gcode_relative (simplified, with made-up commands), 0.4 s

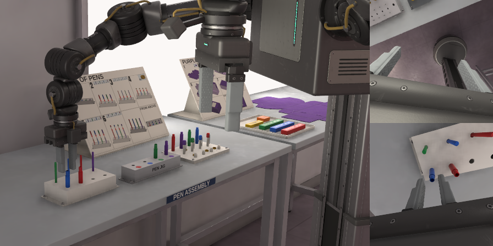R 610 -279 963, -1 0 -100, -83 -55 1, 26. L 435 415 1270, 0 0 -100, 0 -100 0, 110. Base. Camera 730 1197 1465, -29 -93 -25, -96 29 3

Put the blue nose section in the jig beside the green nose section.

T1 G91 G1 X-0.3 Y0.2 Z-25.8
